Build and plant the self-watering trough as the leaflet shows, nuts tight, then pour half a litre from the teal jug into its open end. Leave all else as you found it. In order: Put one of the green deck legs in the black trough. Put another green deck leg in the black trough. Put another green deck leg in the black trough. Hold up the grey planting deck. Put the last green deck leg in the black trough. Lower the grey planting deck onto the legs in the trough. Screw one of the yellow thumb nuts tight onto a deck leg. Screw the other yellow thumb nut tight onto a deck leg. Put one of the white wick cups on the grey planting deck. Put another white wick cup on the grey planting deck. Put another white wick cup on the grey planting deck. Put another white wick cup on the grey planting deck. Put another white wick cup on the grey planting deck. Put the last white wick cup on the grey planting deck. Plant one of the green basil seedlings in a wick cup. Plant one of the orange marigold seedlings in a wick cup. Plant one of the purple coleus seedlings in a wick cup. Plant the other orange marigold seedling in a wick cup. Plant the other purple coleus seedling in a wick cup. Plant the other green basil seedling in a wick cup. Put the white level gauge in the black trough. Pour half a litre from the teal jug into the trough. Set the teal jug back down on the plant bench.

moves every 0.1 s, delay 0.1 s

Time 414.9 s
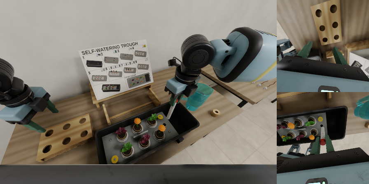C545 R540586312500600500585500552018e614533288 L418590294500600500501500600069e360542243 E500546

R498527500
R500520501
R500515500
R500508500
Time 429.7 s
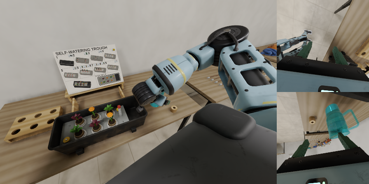C540 R534601349546565561422497562098e574528333 L395592238500600500449500586069e373544164 E468541

R504510513509484496500
R504510513509484496500
R503509513509484496504e511513500
R502509513509484496500e516518499
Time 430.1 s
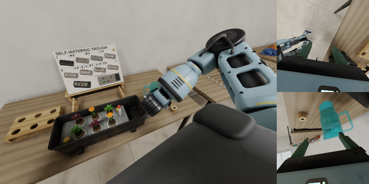C540 R536605355533553578409495542102e575530334 L395592238500600500449500586069e373544164 E468541

R503509512509484496503e518518498
R503509512509484496500e519517498
R502509511509485496500e523521496
R502509511509486497500e526523494
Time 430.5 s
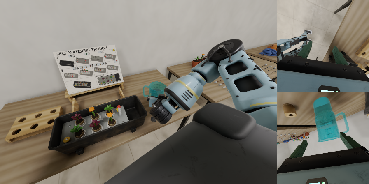C540 R537610360516540590402497519109e582538334 L395592238500600500449500586069e373544165 E468541

R502511512508487498500e524521492
R501519511506489498500e517521494
R499517511506490499500e511517495
R499518508504492500500e508517497
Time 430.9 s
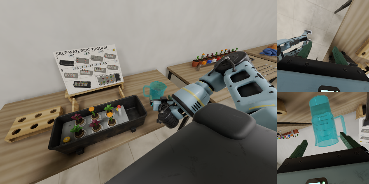C540 R537615366500529596400500500109e592547331 L395592238499600500449500586069e372544165 E468541

R499515506503495500500e507515497
R500507504502497500500
hold
hold
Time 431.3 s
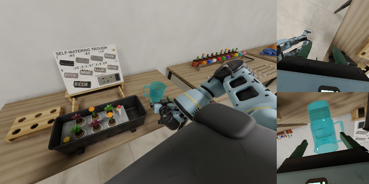C540 R537621368492524597400501492109e594553330 L395592238499600500449499586069e373544165 E468541

hold
hold
hold
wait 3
R500509500e500509500
